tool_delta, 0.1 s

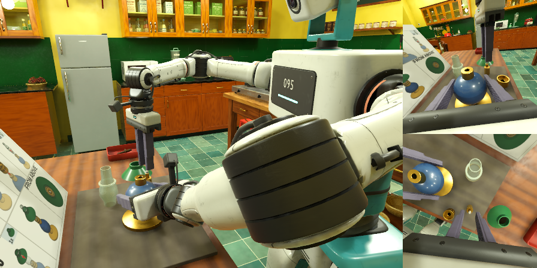R -173 336 743, 0 100 0, -64 0 77, 34. L -167 358 605, -57 34 75, 79 0 61, 85. Base. Camera 435, 0 31 95, 100 1 0

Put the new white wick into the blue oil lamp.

R500500509500500500500 L500500500500500500491 B500500500
